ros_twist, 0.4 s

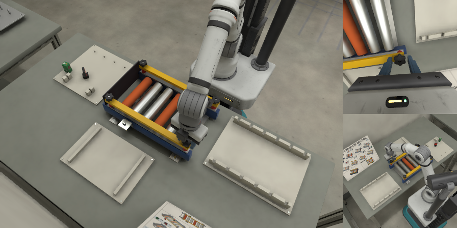R 548 107 950, 0 0 -100, 6 100 0, 43. Base. Camera 910 269 1722, -46 -29 -84, -56 83 2

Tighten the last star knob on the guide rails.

twist: {linear: {x: 0.000, y: 0.000, z: -0.001}, angular: {x: 0.00, y: 0.00, z: -0.32}}
gripper: {position: 0.023}
cmd_vel: {linear: {x: 0.000, y: 0.000}, angular: {z: 0.000}}
